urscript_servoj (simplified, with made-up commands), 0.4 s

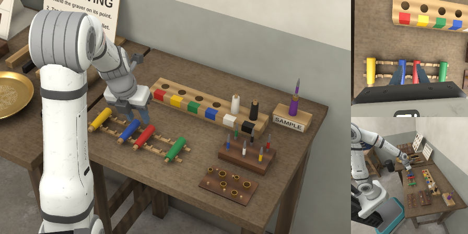R joints 15 15 123 -21 30 29, 498 -156 63, 17 -23 -96, -47 -88 12, 36. Torso joints 380. Base. Camera -566 -135 1039, 73 -8 -68, -12 -99 -1
servoj([0.2577, 0.2584, 2.1551, -0.3589, 0.5260, 0.5081])
rq_move(171)
set_torso([0.380])
set_base([0.000, 0.000, 0.0000])

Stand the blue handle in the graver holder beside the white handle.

servoj([0.2107, 0.1908, 2.2903, -0.5170, 0.3270, 0.8796])
set_base([0.000, 0.000, -0.0004])
